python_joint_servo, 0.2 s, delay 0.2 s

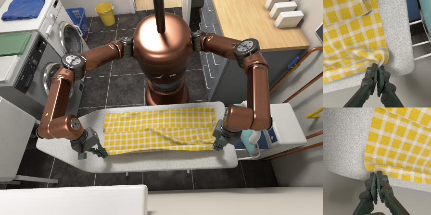R joints 125 65 -107 51 -54 82 -25, 809 -319 956, 21 16 -97, -54 84 2, 2. L joints 129 57 -111 53 -57 84 -14, 799 240 955, 16 -4 -99, 52 86 5, 3. Torso joints 163. Camera 964 22 1730, -45 -5 -89, 3 100 -7
right.servo_j([2.182, 1.138, -1.876, 0.883, -0.947, 1.428, -0.442])
right.gripper.move(0.002)
left.servo_j([2.260, 0.988, -1.931, 0.919, -0.993, 1.468, -0.248])
left.gripper.move(0.003)
torso.move(0.163)

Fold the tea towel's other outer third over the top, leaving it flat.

right.servo_j([2.136, 1.319, -1.713, 1.013, -0.842, 1.574, -1.208])
right.gripper.move(0.000)
left.servo_j([2.313, 1.140, -1.840, 1.119, -0.990, 1.583, -0.941])
left.gripper.move(0.000)
